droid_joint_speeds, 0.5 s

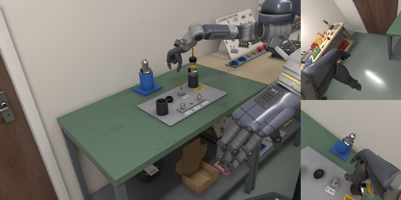R joints 100 73 -85 107 40 -79 66, 392 -541 159, 9 -2 -100, 50 -86 6, 23, tips 15 20 124, 15 73 126, 6 44 74, -10 40 66, -21 39 60. L joints 44 70 -28 98 46 -115 13, 504 319 328, 0 0 -100, -100 0 0, 96, tips 15 12 123, 21 -106 124, 4 -106 125, -13 -107 122, -28 -104 102. Torso joints 630. Base. Camera 743 647 660, -15 -86 -48, -97 22 -9

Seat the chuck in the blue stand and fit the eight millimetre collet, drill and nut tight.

[0.19, -0.04, -0.14, 0.21, 0.01, 0.08, -0.24, 0.76, 0.000, 0.000, 0.000, 0.000, 0.000, 0.000, 0.000, 0.000, 0.000, 0.000, 0.000, 0.000, 0.000, 0.000, 0.000, 0.00, 0.00, 0.00, 0.00, 0.00, 0.00, 0.00, 0.00, 0.000, 0.000, 0.000, 0.000, 0.000, 0.000, 0.000, 0.000, 0.000, 0.000, 0.000, 0.000, 0.000, 0.000, 0.000, 0.000, 0.000, 0.000, 0.000]
